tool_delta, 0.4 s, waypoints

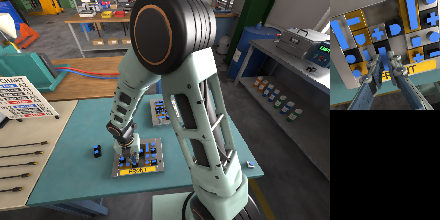R -153 639 276, 1 100 -1, 99 -1 11, 12. Base. Camera 702, 0 72 69, 100 0 0

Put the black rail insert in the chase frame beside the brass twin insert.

R500499505500500500488 B500500500
